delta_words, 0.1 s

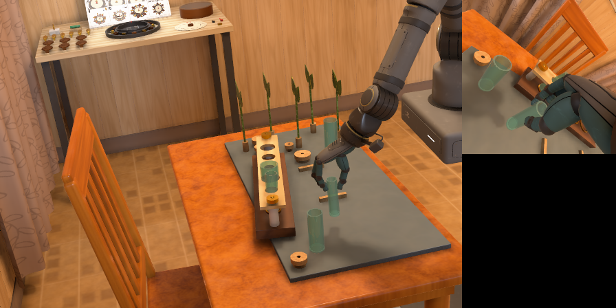R 147 723 1290, 0 100 0, -99 0 14, 18, tips 12 23 104, 18 53 105, 3 54 105. Base. Camera 845, -5 43 90, 99 11 0

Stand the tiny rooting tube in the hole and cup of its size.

R left 3 up 15 away 7 close 15t501508498i500495498m500498500 B500500500
